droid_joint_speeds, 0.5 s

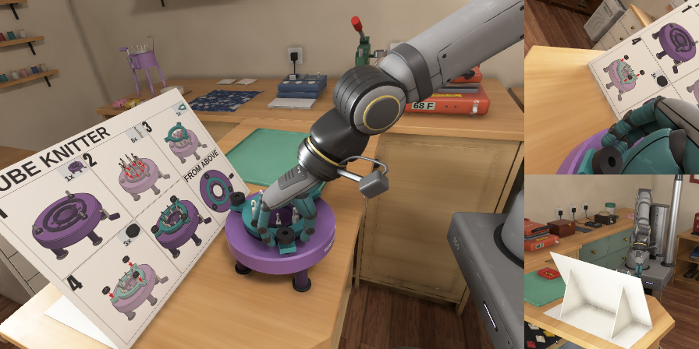R joints -25 2 -8 115 -9 27 14, 480 131 120, -1 -1 -100, 98 18 -1, 36, tips 12 15 104, 18 64 106, 3 64 105. Torso joints 539. Base. Camera 419 448 425, 23 -82 -52, -97 -20 -11

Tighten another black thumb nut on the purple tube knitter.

[0.46, 0.35, 0.09, -0.43, 1.29, 0.91, -2.61, 0.55, 0.000, 0.000, 0.000, 0.000, 0.000, 0.000, 0.000, 0.000, 0.000, 0.000, 0.000, 0.000, 0.000]
